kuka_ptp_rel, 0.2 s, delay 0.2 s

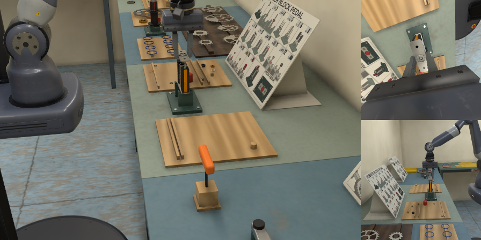R joints -2 28 92 0 61 92, 482 15 1016, 0 0 -100, -100 -1 0, 28. Torso joints 540. Base. Camera 295 -1205 1456, 13 87 -47, 99 -15 -2

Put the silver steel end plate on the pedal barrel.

PTP_REL {A1 0.04, A2 0.15, A3 0.02, A4 0.00, A5 -0.17, A6 -0.04}
GRIP(23.8)
